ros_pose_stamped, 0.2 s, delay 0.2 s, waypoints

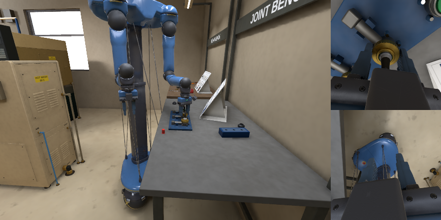R 364 -318 148, 0 0 -100, -34 -94 0, 38. L 386 102 51, 0 0 -100, 17 99 0, 48. Base. Camera 1101 -675 424, -73 61 -31, 64 77 0
right_pose: {position: {x: 0.3641, y: -0.3176, z: 0.1477}, orientation: {x: 0.985, y: -0.175, z: -0.001, w: 0.001}}
right_gripper: {position: 0.0379}
left_pose: {position: {x: 0.3862, y: 0.1019, z: 0.0510}, orientation: {x: -0.084, y: -0.996, z: 0.001, w: 0.000}}
left_gripper: {position: 0.0481}
base: {forward: 0.0000, left: 0.0000, turn_left: 0.000}

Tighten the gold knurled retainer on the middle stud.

right_pose: {position: {x: 0.3641, y: -0.3176, z: 0.1476}, orientation: {x: 0.985, y: -0.175, z: -0.001, w: 0.001}}
left_pose: {position: {x: 0.3863, y: 0.1019, z: 0.0517}, orientation: {x: -0.083, y: -0.997, z: 0.000, w: 0.000}}
left_gripper: {position: 0.0621}
base: {forward: -0.0002, left: 0.0003, turn_left: 0.000}
